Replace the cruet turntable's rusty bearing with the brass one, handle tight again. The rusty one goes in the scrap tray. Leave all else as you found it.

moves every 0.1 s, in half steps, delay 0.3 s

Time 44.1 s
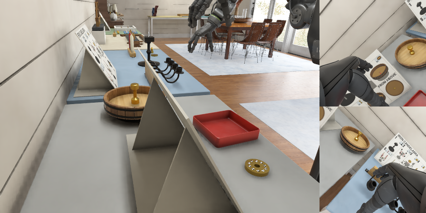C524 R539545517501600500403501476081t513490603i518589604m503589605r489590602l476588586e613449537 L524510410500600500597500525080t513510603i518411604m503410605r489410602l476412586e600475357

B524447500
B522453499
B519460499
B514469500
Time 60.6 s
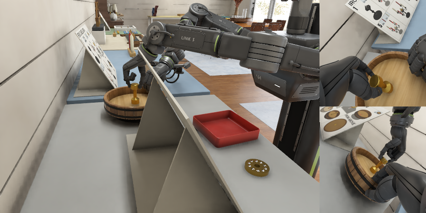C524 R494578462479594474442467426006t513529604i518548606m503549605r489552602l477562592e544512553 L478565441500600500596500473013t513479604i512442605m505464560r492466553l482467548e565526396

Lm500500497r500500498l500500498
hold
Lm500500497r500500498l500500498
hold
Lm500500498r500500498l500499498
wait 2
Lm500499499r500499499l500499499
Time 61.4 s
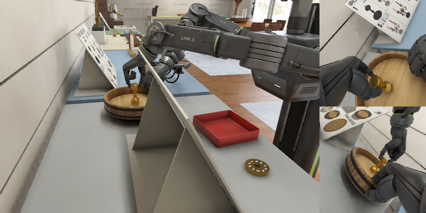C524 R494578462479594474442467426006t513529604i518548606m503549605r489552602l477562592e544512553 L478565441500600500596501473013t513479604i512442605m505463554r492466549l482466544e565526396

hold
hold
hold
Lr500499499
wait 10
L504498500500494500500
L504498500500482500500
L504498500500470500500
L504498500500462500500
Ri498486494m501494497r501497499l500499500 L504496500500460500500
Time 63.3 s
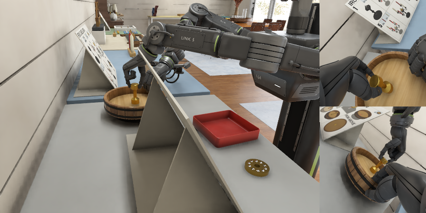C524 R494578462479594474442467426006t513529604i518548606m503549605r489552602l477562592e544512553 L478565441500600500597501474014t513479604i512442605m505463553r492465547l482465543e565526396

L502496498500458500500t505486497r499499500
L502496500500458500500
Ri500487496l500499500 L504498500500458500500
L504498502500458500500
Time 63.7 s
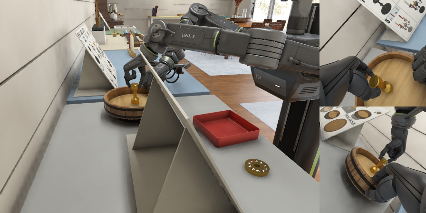C524 R494578462479594474442467426006t513529604i517547606m504549605r490552602l477561592e544512553 L478565441500600500600500494014t510479604i512442605m505463553r492465547l482465543e565524398

L502496500500458500500t508485496
L502496502500460500500
L502496504498460502500
L502496504498460502500
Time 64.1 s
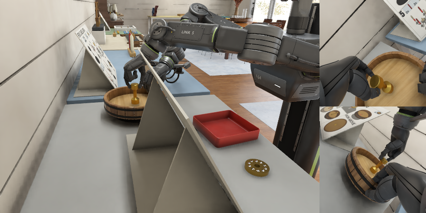C524 R494578462479594474442467426006t512529604i516547606m504549605r490551602l477561592e544512553 L477565441500600501598500518013t509479604i512444605m505463553r491464547l482465543e564522402

L504498502500458500500t510485496i502513496
L504498502500458500500
L502496504500466500500
Rm500496498l500499500 L502496506500478500500t512486496i502511497
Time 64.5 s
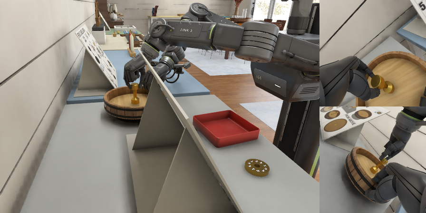C524 R494578462479594474442467426006t513529605i516547606m504548605r490551602l477560592e544512553 L477565440499600500592501540012t508479604i513446605m505463553r491464547l482465543e563521407

hold
hold
hold
hold
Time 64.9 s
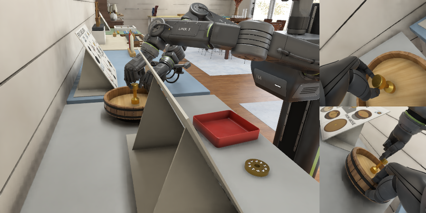C524 R494578462479594474442467426006t513529604i516547606m504549605r490551602l477560592e544511553 L478565439499600500583500555011t508478604i513447604m505463553r491464547l482465543e562521411

L502498502t506493499i500505499
Lt500500501i500501500
Lt500501500i500499500
Lt500501500i500498500
Lt501502500i500498500
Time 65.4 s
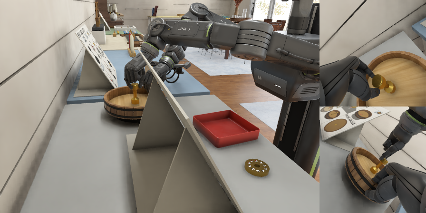C524 R494578462479594474442467426006t513529604i516547606m504549605r490551602l477560592e544511553 L478565439499600500583500556011t508478604i513447605m505463553r491464547l482465543e562521411

Lt501502500i500497500
Lt504505500i500494500m500501503r500502502l500502502
Ri501487494r499499500l500499500 Lt505504500m500500505r500502503l500501502
Lt504502500i500496500m500500505r500501506l501502504
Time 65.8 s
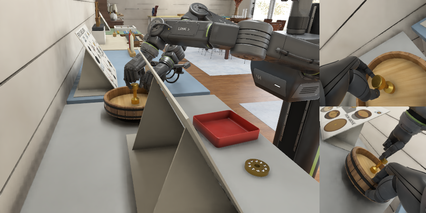C524 R494578462479594474442467426006t513529604i516547606m504549605r490551602l477560592e544512553 L477565440500600500583500556016t507482604i513444605m505463553r491464547l482465543e562521411

Lm500500505r500500505l500500503
Ri499487495r500497499 Li500499500m500500504l500500502
Lm500500503r500500502l500500501
Lt501499500m500500502l500500501
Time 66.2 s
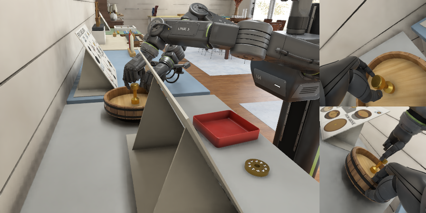C524 R494578462479594474442467426006t513529604i519547606m504549605r489552603l477560592e544512553 L478565440500600500583500556022t512485604i513438605m505463559r491466553l482467547e562521411

Lr500500501l500500501
Ll500500501
Ll501501502
hold
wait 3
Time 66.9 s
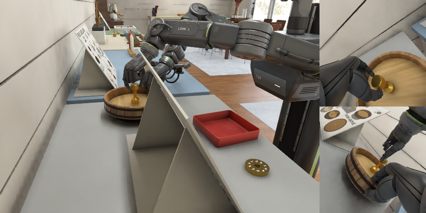C524 R494578462479594474442467426006t514529604i519547606m504549605r489552602l477560592e544512553 L478565440500600500583500556021t512484604i513438605m505463562r491466555l482467550e562521411

Rt500517494 L504498500500514500500
L506498502500538500500
L510500502500562500500
L510498502500574500500
L510498500500580502500
L508498500500582502500
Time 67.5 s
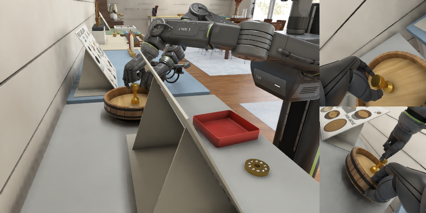C524 R494578462479594474442467426006t514529604i519547606m504549605r489552602l477560592e544512553 L478565440500600500591500541021t512484604i513438605m505463562r491466555l482467550e563522406

L508498498502582502500
L508498500502582500500
L506496498502582500500
L506498500500568502500i500503500
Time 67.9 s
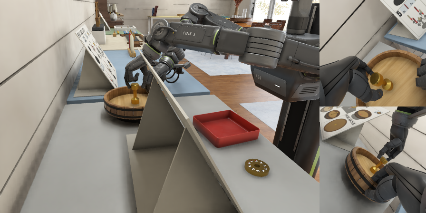C524 R494578462479594474442467426006t514529604i519547606m504549605r489552602l477560592e544512553 L479565440500600500600500497022t512484604i512435605m505463562r491466555l482467550e565525396

L506498502500544502500i501505500
hold
Li501507500
L504498502i501508500
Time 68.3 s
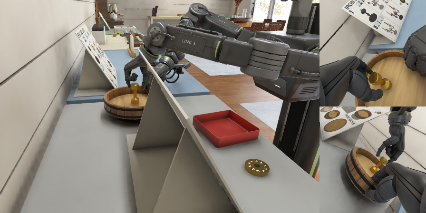C524 R494578462479594474442467426006t514529604i519547606m504549605r489551602l477560592e544512553 L479565440499600500591501458023t513484604i512433605m505463562r491466555l482467550e565530393

Rt499517494m500496499r501497499l500499500 L504498504i502508500
Li502509500
Li502509499
hold
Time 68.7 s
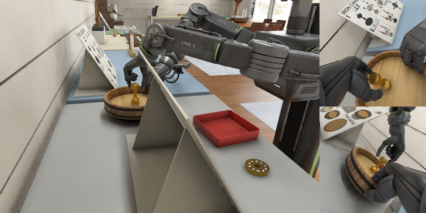C524 R494578462479594474442467426006t514529604i519547606m504549605r490551602l477560592e544512553 L479565440499600500590501456023t513484604i512434606m505463562r491466555l482467550e565531393

Li501510499
hold
Li502510498
Lt500498501i501507499
Lt500496500i501504499
L506498502t500496500i500501500
Ri497486494 L504498500t500496500
Lt500497500i501501500
L502498500t500497500i501501500
Lt500497500
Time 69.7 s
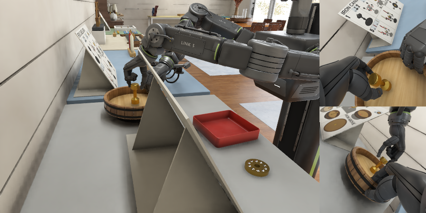C524 R494578462479594474442467426006t513529604i519547606m504549606r490551602l477560592e544512553 L479565440499600500590501456019t513480604i512433606m505463562r491466555l482467550e565531394

Ri500487495 Lt500497500i500501500
Lt500497500
Lt500497500
Lt500497500
Lt500497500
Lt500501500
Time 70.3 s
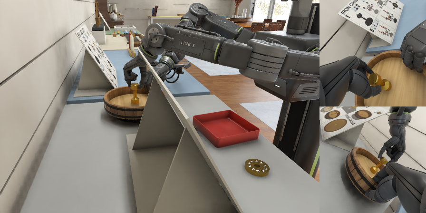C524 R494578462479594474442467426006t512529604i516547606m504549606r490551602l477560592e544512553 L479565440500600500590500456013t513474604i512433606m505463562r491466555l482467550e565531394

Lt500496498i501507499
Lt501490497i501512498m500500497r500500498l500500498
Lt501486495i501516497
Lt501487496r500500498l501500498
Lm500500497r500500498l501500498
Lt501490497i502512498r500500498
Lt501494498i502508499m500500497r500500498l500500498
Rt502517494m500495498l499499500 Lt500496499i501506500m500500497r500500498l500500498
Lr500500498
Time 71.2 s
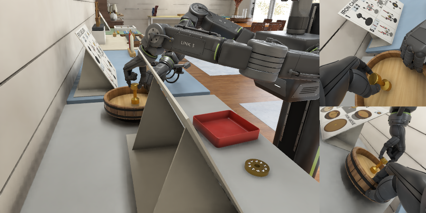C524 R494578462479594474442467426006t512529604i516547606m504549606r490551602l477560592e544512553 L479565440500600500590500456011t513473604i512435605m505463558r491466552l483467547e565531394

Lr500499498l500499499
hold
hold
hold
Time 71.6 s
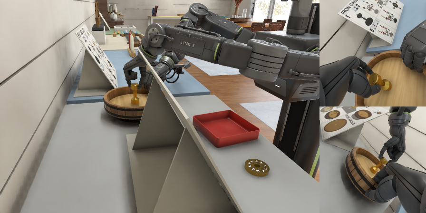C524 R494578462479594474442467426006t512529604i516547606m504549606r490551602l477560592e544512553 L479565440500600500590500456012t513473604i512435606m505463555r492465549l482467545e565531394

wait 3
L504498500500486500500
L504498500500462500500
L504498500500438500500
L504498500500426500500
L504498500500420500500
L502498498500418500500t503494499i501508499l500499499
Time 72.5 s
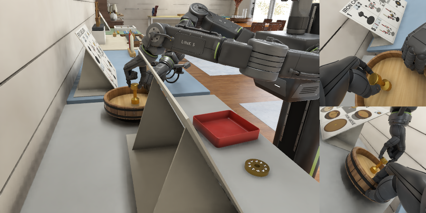C524 R494578462479594474442467426006t512529604i516547606m504549606r490551602l477560592e544512553 L479565440500600500594500467011t512473604i513435606m505463555r492465549l482466545e565529394

Rt503517494l499498500 L502496500500418502500t503492498i501509498m500499499r500499499
L502496500500418502500t504491497i501510498r500499498
L504498502498418500500t504489496i501510498m500499499l500499499
L504496504498432500500t505487496i501510498m500500499
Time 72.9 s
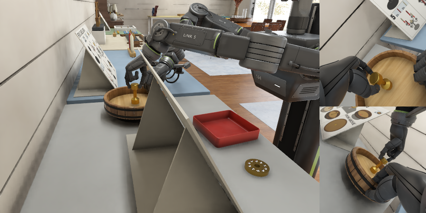C524 R494578462479594474442467426006t512529604i516547606m504549606r490551602l477560592e544512553 L479565440500600501599500511010t511473604i513436605m505463555r492465549l482466544e564525399

L502496504498456500500t505487496
Rr499498499l499497500 Lt506487496
Lt507487496
Lt508487496
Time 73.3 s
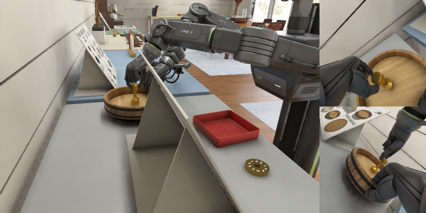C524 R494578462479594474442467426006t513529604i516547606m504549606r490551602l476559592e544512553 L479565440500600500585500553007t509471603i513441604m505462553r492464547l482465543e562524408

Li500507499
L502498502
Lt509487496
hold
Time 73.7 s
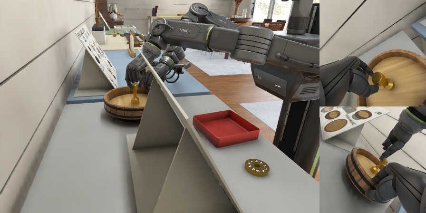C524 R494578462479594474442467425006t513529604i516547606m504548606r489551602l476559592e544512553 L479565440500600500583500556006t509471603i513441605m505462553r492464547l482465543e562524409

L500496502t509487495i501506499e500492506
Li501505499
L500496504t508488496
L500494504e502492510
Lt508488495
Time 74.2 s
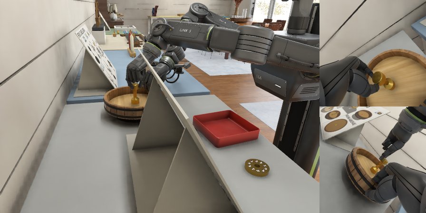C524 R494578462479594474442467425006t513529604i516547606m504548606r489551602l476559592e544512553 L480565440500600500583500556006t511471604i512442605m505462553r492464547l482465543e562523409

Rt501517494i501488496l500497499 Lt508487495
L500492506e500490510
R502498502500500500500 L502498502500500500500e498502502
L500498502
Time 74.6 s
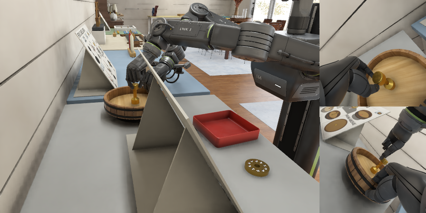C524 R494578462479594474442467425006t513529604i516547606m504548606r489551602l476559592e544512553 L480565440500600500583500556006t511471603i512442605m505462553r492464547l482465543e562522409

hold
L500498504t508487495
hold
hold
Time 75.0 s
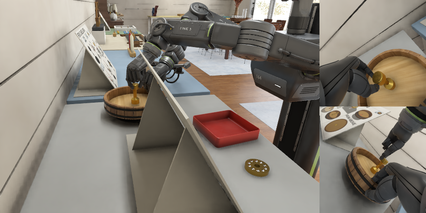C524 R494578462480595474442467425006t513529605i518547606m504548606r489551602l477558591e544511552 L480565439500600500583500556005t511470603i512442604m505462553r492464547l482465543e562522409

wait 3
Lt503490496i502507498
hold
L502498504
L504498504t503486496i501510498
L504498502
hold
Lt504487496i502511497
hold
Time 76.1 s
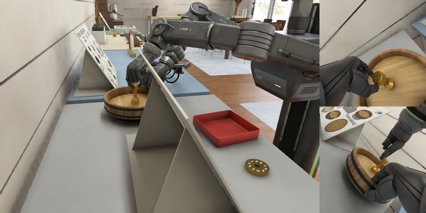C524 R494578462480595474442467425006t513529605i518547606m504548606r489551602l477558591e544511552 L480565439500600500582501557004t510469603i513443604m505462553r492464547l482465543e562522409

hold
L502498502500500500500t503493498i501507499
Lt502501500i500501500
Lt501503500i500498500
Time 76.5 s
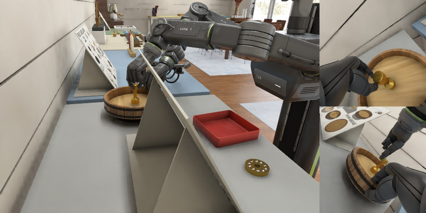C524 R494578462480595474442467425006t513529605i518547606m504548606r489551602l477558591e544511552 L480565439500600500582501557000t509465602i513445604m505462553r492464547l482465543e562522408

R502498502 Lt501504501i500497500
Lt501504501i500497500
Lt501504500i500497500
Lt502511501i500493501m500501502r500500501l500500501
Lt503515501i500493501m500500505r500501504l500502504
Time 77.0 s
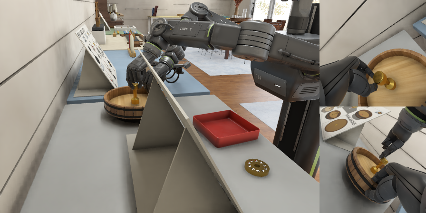C524 R494578462480595474442467425006t513529605i518547606m504548606r489551602l477558591e544511552 L480565439500600499582501557003t508468603i513442604m505462553r492464547l482465543e562521408

Lt503511501m500500505r500501503l500501503
Li500499500m500500505r500501505l501502504
Li500502500m500500504r500501504l500500502
Ri499489495m500495497r501499500l499499500 Li500503500m500501504r500501504
